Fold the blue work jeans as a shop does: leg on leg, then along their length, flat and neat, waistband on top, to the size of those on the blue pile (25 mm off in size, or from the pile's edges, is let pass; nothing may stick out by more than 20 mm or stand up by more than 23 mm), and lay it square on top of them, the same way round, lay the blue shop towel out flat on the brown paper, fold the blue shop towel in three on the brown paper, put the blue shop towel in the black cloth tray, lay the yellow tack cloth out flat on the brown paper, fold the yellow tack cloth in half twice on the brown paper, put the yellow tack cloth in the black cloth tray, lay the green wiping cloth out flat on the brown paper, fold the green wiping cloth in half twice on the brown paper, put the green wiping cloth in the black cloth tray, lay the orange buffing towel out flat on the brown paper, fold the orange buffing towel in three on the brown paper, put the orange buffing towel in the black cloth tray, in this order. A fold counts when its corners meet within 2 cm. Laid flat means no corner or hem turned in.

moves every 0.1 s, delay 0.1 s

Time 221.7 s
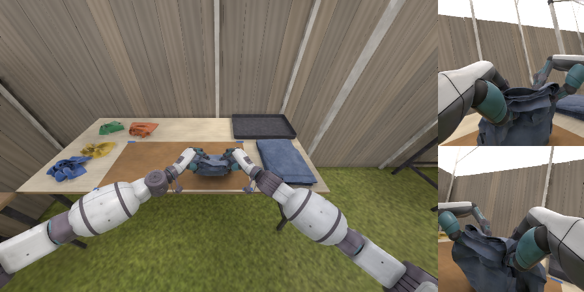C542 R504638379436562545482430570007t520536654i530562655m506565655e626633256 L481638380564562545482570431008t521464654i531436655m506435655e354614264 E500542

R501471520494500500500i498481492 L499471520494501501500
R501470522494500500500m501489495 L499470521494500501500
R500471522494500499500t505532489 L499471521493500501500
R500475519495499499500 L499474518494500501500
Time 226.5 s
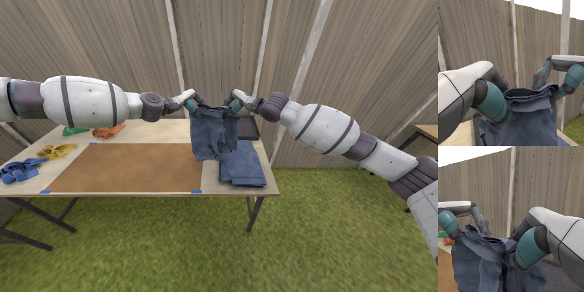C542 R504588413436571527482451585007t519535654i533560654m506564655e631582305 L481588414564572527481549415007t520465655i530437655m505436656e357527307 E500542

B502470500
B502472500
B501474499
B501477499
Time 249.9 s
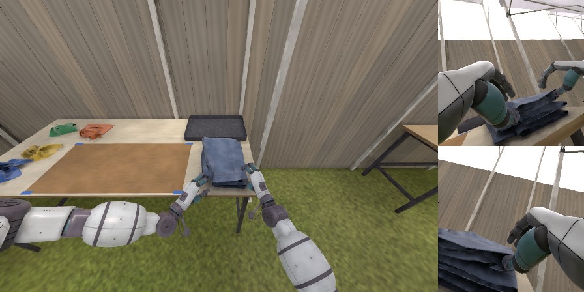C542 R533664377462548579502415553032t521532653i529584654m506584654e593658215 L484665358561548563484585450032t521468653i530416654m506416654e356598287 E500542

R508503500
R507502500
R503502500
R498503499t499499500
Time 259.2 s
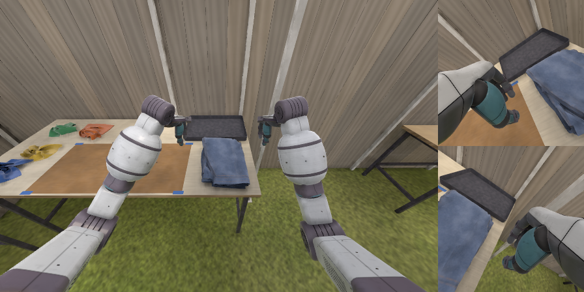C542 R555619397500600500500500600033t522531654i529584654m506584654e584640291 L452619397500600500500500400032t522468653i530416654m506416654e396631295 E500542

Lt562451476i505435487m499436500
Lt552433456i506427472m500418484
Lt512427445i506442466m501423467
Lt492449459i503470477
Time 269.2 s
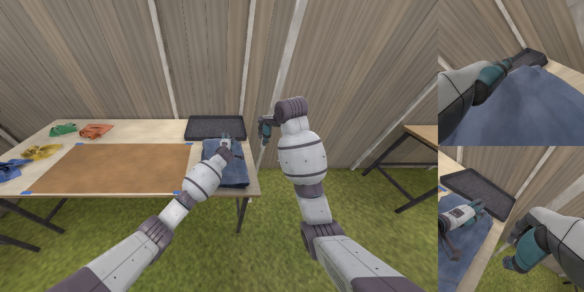C542 R555619397500600500500500600033t522531654i529584654m506584654e584640292 L512675431500593537500537407036t572372592i538322619m506310626e441645293 E500542

L517516501
L505530499i500498498
L500531499i500498497
L500521500
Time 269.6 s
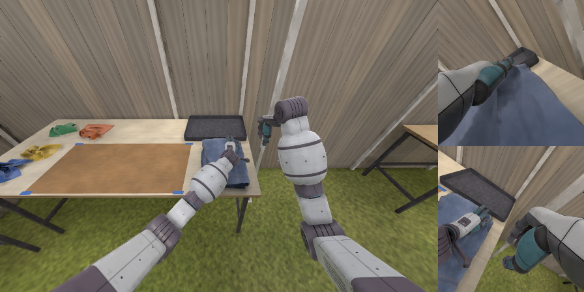C542 R555619396500600500500500600033t522531654i529584654m506584654e584640291 L518683431500593537500537407036t572372592i538322619m506310626e447644294 E500542

L500510500i500500499
L499502499i500502502
L499490500
L499478501i500501501
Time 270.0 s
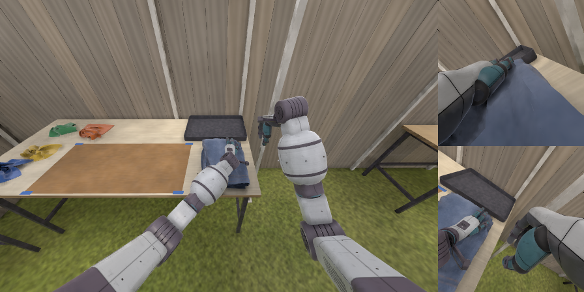C542 R555619396500600500500500600033t522531654i529584654m506584654e584640291 L518686431500593538500538407036t572372592i538322619m506310625e448645293 E500542

L500471501e494495506
L500473499
L500484499
hold
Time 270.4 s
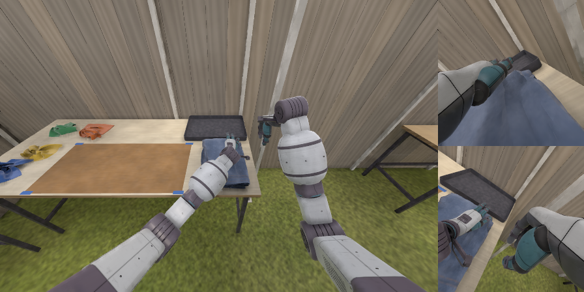C542 R555619397500600500500500600033t522531654i529584654m506584654e584640292 L518675431500593538500538407035t572372592i538323619m506310626e446644295 E500542

hold
L501499501
hold
hold
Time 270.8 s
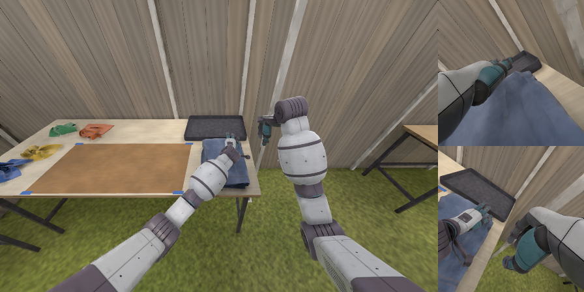C542 R555619397500600500500500600033t522531654i529584654m506584654e584640291 L518674431500593537500537407035t572372592i538323619m506310626e446644295 E500542

L499502482501500500500
L498503465502500500500
L497503458503500500500e484520468
L498500459503500500500
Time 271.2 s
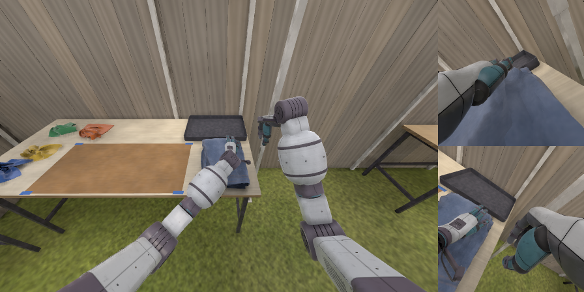C542 R555619396500600500500500600033t522531654i529584654m506584654e584640291 L517675421500592539500539408035t572372592i538323619m506310626e444648289 E500542

L499502459503500500500
L499504459503500500500e479512474
L499504459502500500500e472506481
L498506462502500501500
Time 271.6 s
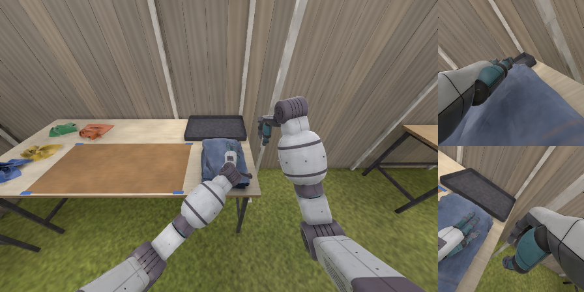C542 R555619396500600500500500600033t522531654i529584654m506584654e584640291 L517676404501590544501544410035t572372592i538323619m506310626e436655275 E500542

L499519476e491506481
L500532490
L500530500
L500522501
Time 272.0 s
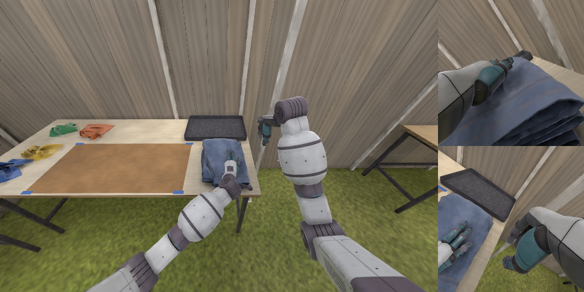C542 R555619397500600500500500600033t522531654i529584654m506584654e584640292 L516685395500589545500545411035t572372592i538323619m506310626e431657268 E500542

L500511500
L500502499
L500489500e497498505
L500478501
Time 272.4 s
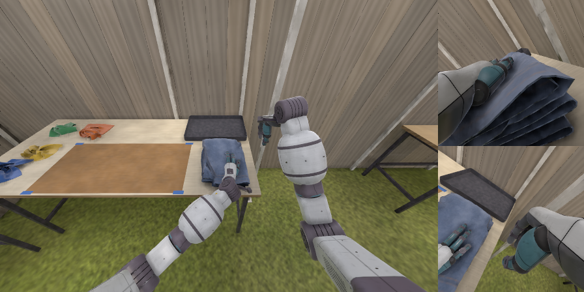C542 R555619397500600500500500600033t522531654i529584654m506584654e584640292 L516688395500589545500545411036t572372592i538323619m506309625e432658267 E500542

L500472502
L498474498
L487483488e484500494
L475494477
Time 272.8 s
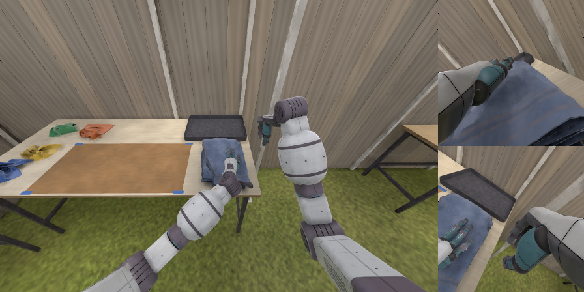C542 R555619397500600500500500600033t522531654i529584654m506584654e584640291 L516677394500589545500545411035t572372592i538323619m506310626e431657269 E500542

L470500472
L471503474
L482517484e482501482
L495531495
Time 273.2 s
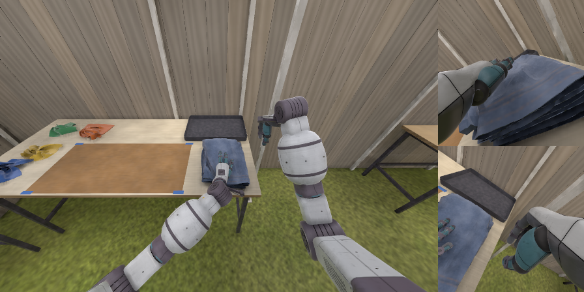C542 R555619397500600500500500600033t522531654i529584654m506584654e585640292 L504678384500589545500545411035t572372592i538323619m506310626e419658260 E500542

L501530500
L501522500
L500511500
L499504499t501500500
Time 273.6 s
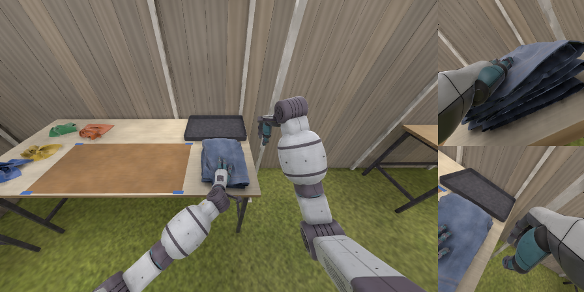C542 R555619397500600500500500600033t522531654i529584654m506584654e584640291 L503688383500589546500546411035t572372592i538322618m506310625e418659255 E500542

L499492500e496499505
L500480500i500501502
L500472501
L499471501500499500500
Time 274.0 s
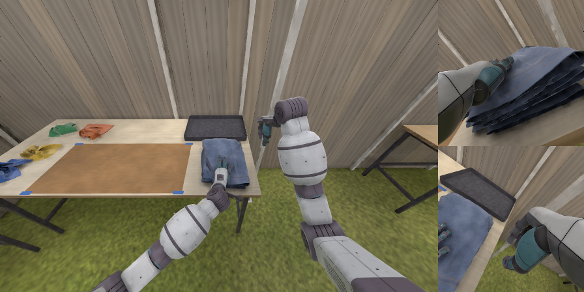C542 R555619396500600500500500600033t522531654i529584654m506584654e584640291 L503683382500589545500545411035t573372592i538322619m506310626e417659256 E500542

L492482502499494500500e505499504
L486494505499489500500
L484499508500487500500i500500499
L483501507499486500500
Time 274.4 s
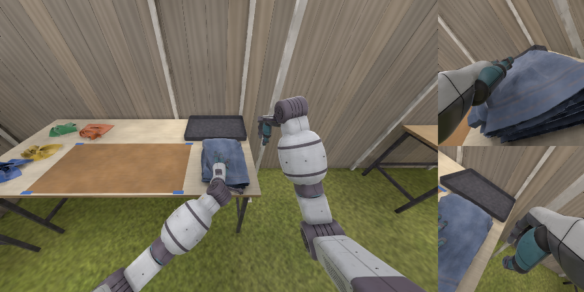C542 R555619397500600500500500600033t522531654i529584654m506584654e584640292 L499676385496589544510545411035t573372592i538323620m506310626e420659258 E500542

L483500507499486501500e516503503
L484502507499487501500e506498511
L490517504500492501500e495496511
L496530502
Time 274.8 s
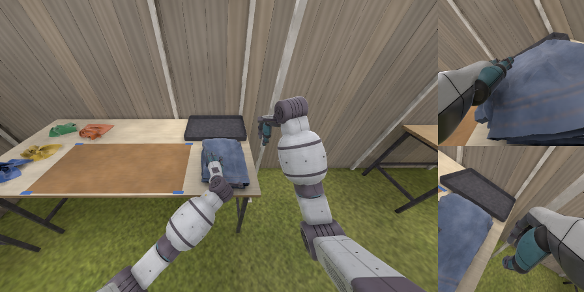C542 R555619397500600500500500600033t522531654i529584654m506584654e584640292 L491677387488590542527543414035t573372592i538323619m506310626e425659259 E500542

L500531500e499501498
L501520500500500500500
L500510500
L500505499t499500500i500500501
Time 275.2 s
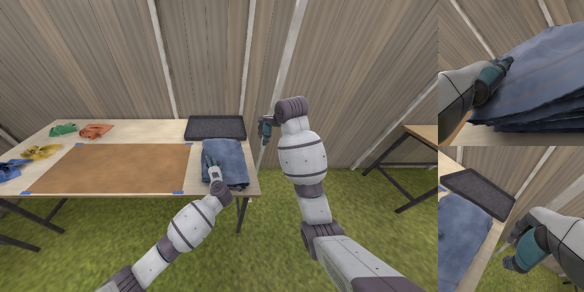C542 R555618397500600500500500600033t522531654i529584654m506584654e584640292 L491688388487590542528544415035t573372591i538323619m506310626e424659260 E500542

L499493500
L499480500
L500472501e499497508
L499471503
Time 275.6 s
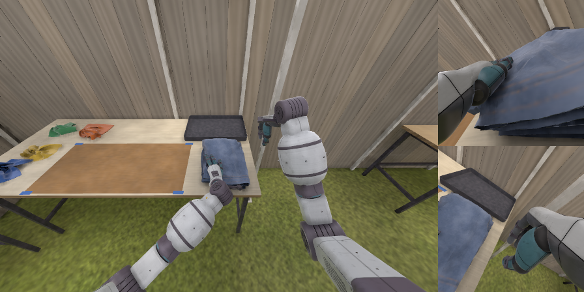C542 R555619396500600500500500600033t522531654i529584654m506584654e584640291 L491682387487590542528544414035t572372591i538323620m506310626e424659259 E500542

L492481513498505500500e493496507
L483493525497511500500
L479497531497514499500
L478497532497514499500
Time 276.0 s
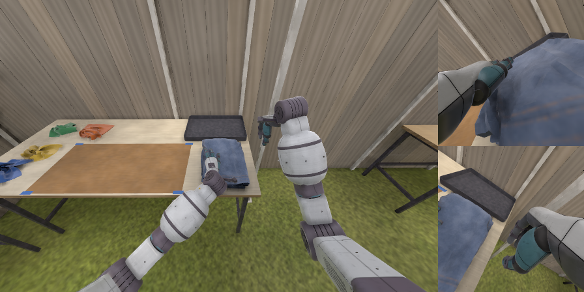C542 R555619397500600500500500600033t522531654i529584654m506584654e584640292 L486676395491591540518541411035t572372591i538323620m506310626e419657264 E500542

L479497531497514499500
L480500528498513498500
L487514517499508498500e480488509
L495530506
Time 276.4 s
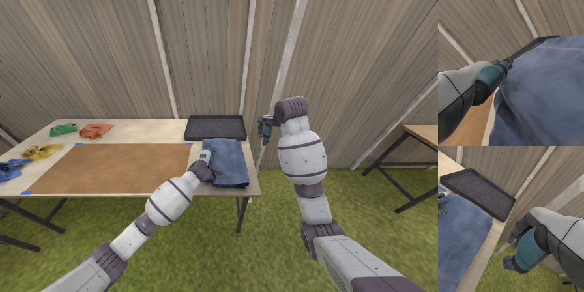C542 R555619397500600500500500600033t522531654i529584654m506584654e584640291 L478676407499593538501538407035t572372591i538323620m506310626e406649273 E500542

L499531500500501499500
L500522499
L500511500
L500504500m500501501
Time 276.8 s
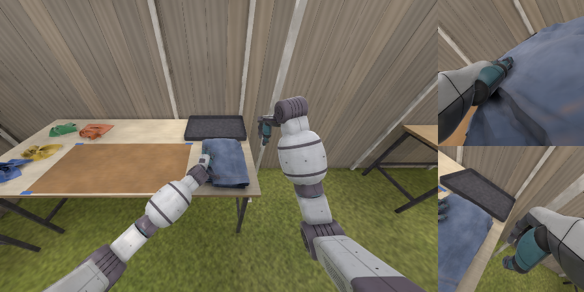C542 R555619397500600500500500600033t522531654i529584654m506584654e584640292 L478686408500593538500538407036t572372591i538322619m506309624e406649272 E500542

L500491499t501500500
L500479500i500502501m500502502
L500471501i500502501m500502502e493493509
L499468501499500500500i500500499m500501500
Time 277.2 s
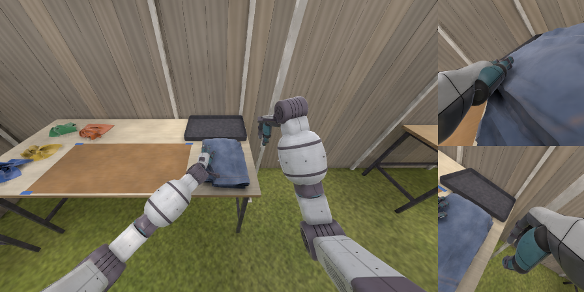C542 R555619397500600500500500600033t522531654i529584654m506584654e584640291 L478681408500593538500538407035t573372591i537323620m506311626e405649272 E500542

L489466499496500500500i500499499
L480461498493500500500t499500500m500499499
L476457498492500500500e476480518
L476458498491500500500
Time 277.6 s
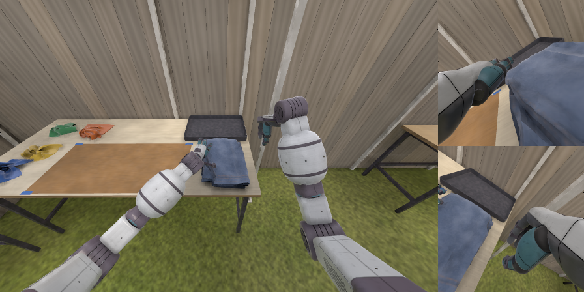C542 R555619397500600500500500600033t522531654i529584654m506584654e584640292 L472665407500595532500532405035t573372591i538323619m506311625e399644277 E500542

L476458498491500500500
L476456498492500500500
L475456497492500500500e481476518
L477460497492500500500
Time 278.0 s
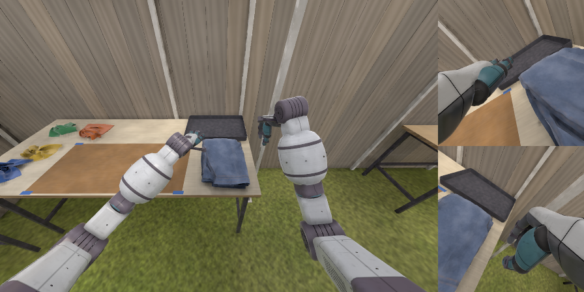C542 R555619396500600500500500600033t522531654i529584654m506584654e584640291 L462646405500598521500521402035t572372591i538323619m506310626e390636284 E500542

L485474499494500500500
L495492500
hold
hold
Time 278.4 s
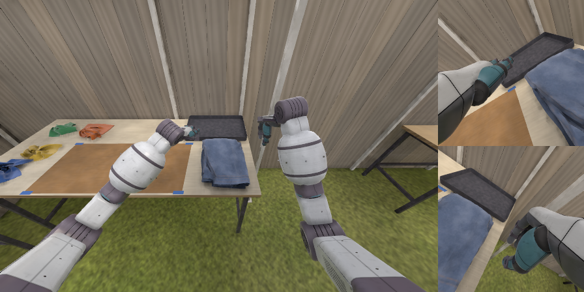C542 R555619396500600500500500600033t522531654i529584654m506584654e584640291 L457638404500599514500514401035t572372591i537323619m506310626e386629289 E500542

hold
hold
hold
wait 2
L489483500497500500500
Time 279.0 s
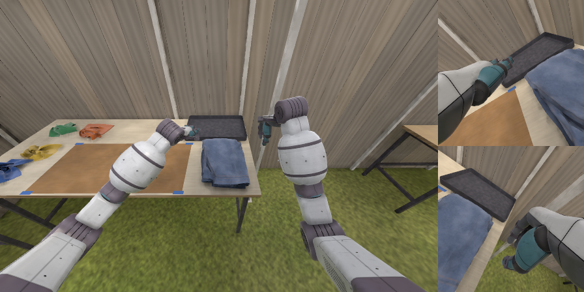C542 R555619396500600500500500600033t522531654i529584654m506584654e584640291 L457637404500599514500514401035t572372591i537323619m506310626e386629289 E500542

L480468499494500500500
L485474500
L495493499
L500501499499500500500
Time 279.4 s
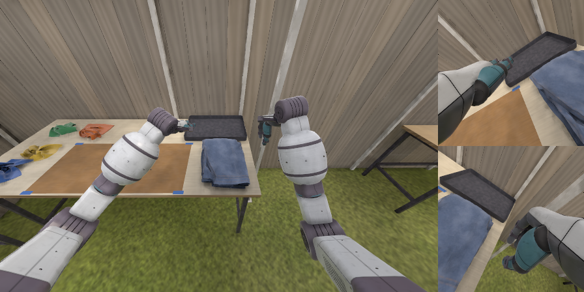C542 R555619397500600500500500600033t522531654i529584654m506584654e584640292 L452628404500600510500510400035t572372591i537323619m506310626e384625292 E500542

hold
L502502502
L510516511502500500500
L520529520505500500500
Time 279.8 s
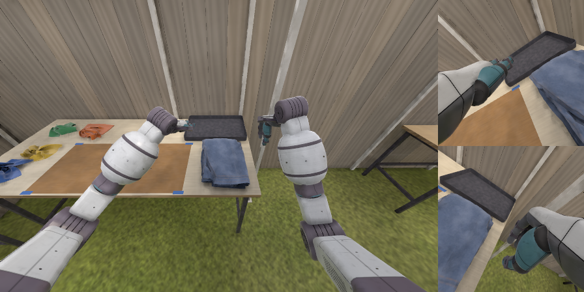C542 R555619397500600500500500600033t522531654i529584654m506584654e584640291 L452629404500600509500509400035t572372591i537323619m506310626e384625293 E500542

L526536523507500500500
L527536524508500500500
L526535523508500500500e522513500
L525535523508500500500
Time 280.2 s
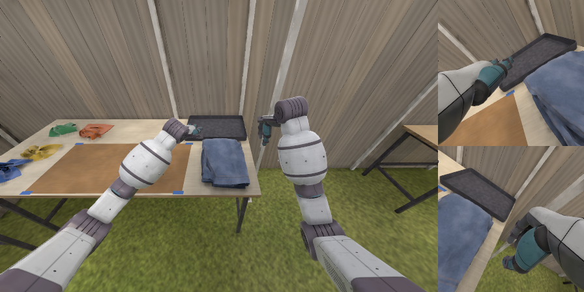C542 R555619396500600500500500600033t522531654i529584654m506584654e584640291 L461643414500599517500517401035t572372591i537323619m506310626e393631293 E500542

L524535523508500500500
L525537523507500500500
L525536524508500500500
L525536525508500500500
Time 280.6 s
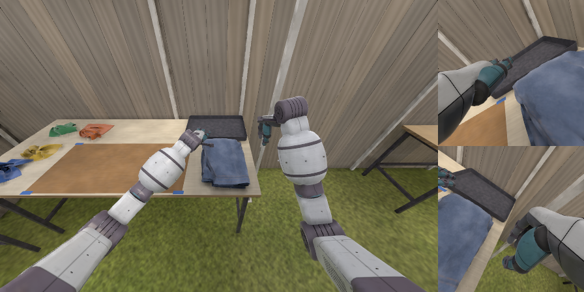C542 R555619397500600500500500600033t522531654i529584654m506584654e584640292 L472658425500597526500526403035t572372591i537323619m506310626e404636294 E500542

L525536524508500500500e529508504
L524536522508500500500
L515540514
L506542505
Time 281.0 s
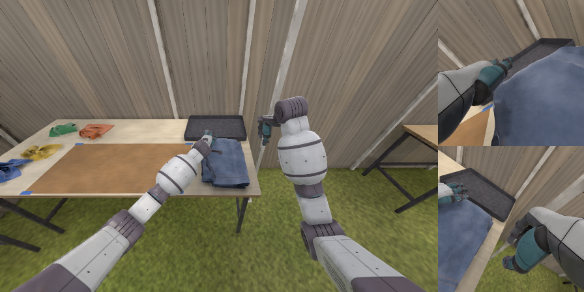C542 R555619397500600500500500600033t522531654i529584654m506584654e584640291 L483673435500594535501535406035t572372591i537323619m506310626e417639296 E500542

L500533500
L500521499
L500511500
L500507499
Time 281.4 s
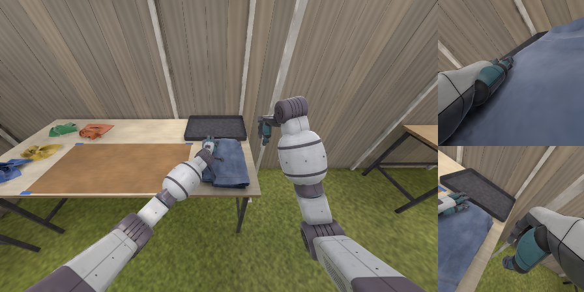C542 R555619397500600500500500600033t522531654i529584654m506584654e584640292 L484687437500593537501537407035t572372591i537323619m506310626e423642294 E500542

Lt500501502
L499505500
hold
Li500500501
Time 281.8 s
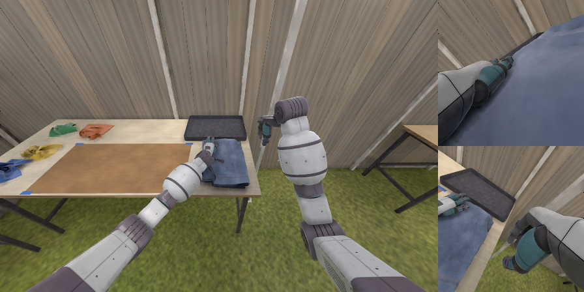C542 R555619397500600500500500600033t522531654i529584654m506584654e584640292 L484688437501593538501538407035t572372591i537323619m506310626e423643294 E500542

Lt500501502
hold
hold
Lt500501503
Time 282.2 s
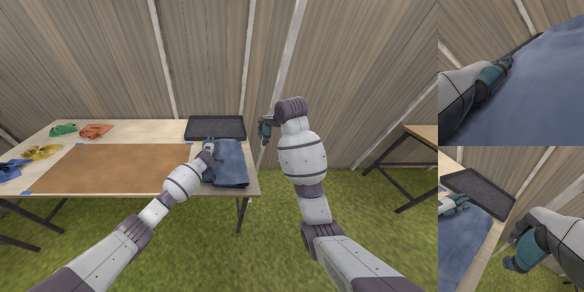C542 R555619397500600500500500600033t522531654i529584654m506584654e584640292 L484688437501592538501538408035t572372591i538322619m506310626e423643293 E500542

L499497500
L499484500e492494505
L499472501i500501500
L500466501t501501500
